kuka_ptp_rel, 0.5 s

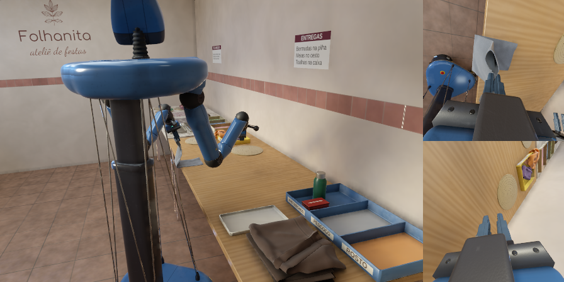R joints 20 16 111 24 -89 -117, 620 -317 208, 68 18 -71, 69 18 71, 18. L joints -6 24 104 15 -115 48, 576 111 179, 18 -26 -95, 53 -78 32, 3. Torso joints 675. Base. Camera -1184 -750 720, 91 32 -28, 32 -95 -4

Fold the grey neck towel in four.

L: PTP_REL {A1 -5.69, A2 5.56, A3 -12.15, A4 -5.92, A5 2.84, A6 1.89}
L: GRIP(0.5)
